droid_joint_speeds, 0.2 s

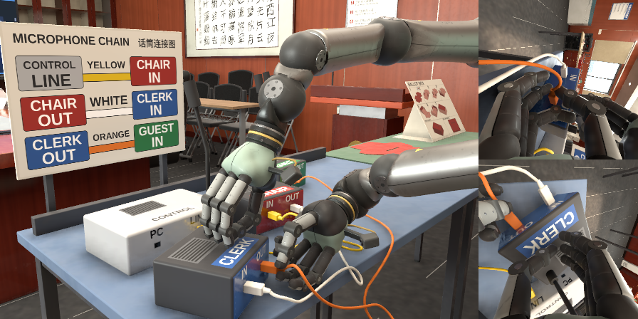R joints 92 3 -104 38 -53 4 105, 815 -39 875, 46 19 -87, 78 37 49, 3, tips 0 -10 144, 23 10 147, 0 10 147, -23 10 147. L joints 67 -1 -97 62 -18 -89 -56, 735 -1 830, 85 43 -31, 28 14 95, 2, tips 0 3 140, 23 -23 147, 0 -16 148, -23 19 112. Torso joints 660. Base. Camera 976 561 1135, -28 -93 -22, -96 29 0

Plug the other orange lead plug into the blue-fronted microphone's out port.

[0.00, 0.00, 0.00, 0.00, 0.00, 0.00, 0.00, 0.86, 0.000, 0.000, 0.000, 0.000, 0.000, 0.000, 0.000, 0.000, 0.000, 0.000, 0.000, 0.000, 0.00, 0.01, 0.00, 0.02, 0.00, -0.01, 0.00, 1.00, 0.000, 0.000, 0.000, 0.000, 0.000, 0.000, 0.000, 0.000, 0.000, 0.000, 0.000, 0.000, 0.000, 0.000, 0.000, 0.00]
